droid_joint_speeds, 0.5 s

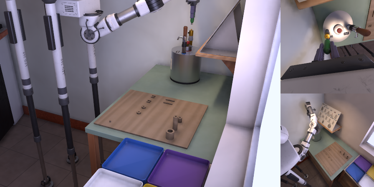R joints -17 116 -90 53 -69 106 73, 668 450 386, 0 -1 -100, 2 -100 1, 21. Torso joints 667. Base. Camera 1095 -1257 741, -37 81 -46, 91 41 0

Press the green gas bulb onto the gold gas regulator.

[0.03, -0.04, -0.01, 0.07, -0.01, -0.05, 0.03, 0.92, 0.000, 0.000, 0.000, 0.000]
